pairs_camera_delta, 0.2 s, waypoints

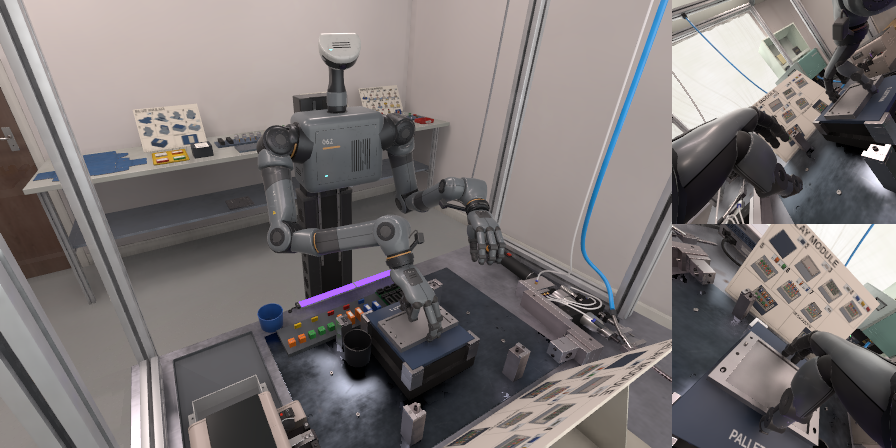R 193 225 810, 1 89 45, 46 39 -79, 91, tips 17 -6 123, 29 102 124, 6 102 125, -14 42 57. L 392 92 933, 0 100 0, 2 0 100, 55, tips 17 -11 124, 27 -82 125, 6 -83 125, -16 -84 121. Base. Camera 692, -3 -88 -47

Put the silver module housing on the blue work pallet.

R: position x=+0 y=-11 z=-6 rotation rx=-0.1 ry=-0.1 rz=-0.2 grip=+5 thumb thumb_x=+0 thumb_y=-6 thumb_z=-1 index index_x=+0 index_y=+5 index_z=+0 middle middle_x=+0 middle_y=+6 middle_z=+0 ring ring_x=+0 ring_y=-1 ring_z=+3 | L: position x=+0 y=+0 z=+0 grip=+1 thumb thumb_x=+0 thumb_y=+0 thumb_z=+0 index index_x=+0 index_y=-1 index_z=+0 middle middle_x=+0 middle_y=+0 middle_z=+0 ring ring_x=+0 ring_y=+0 ring_z=+0 | base forward=+0 left=+0 turn_left=+0.0
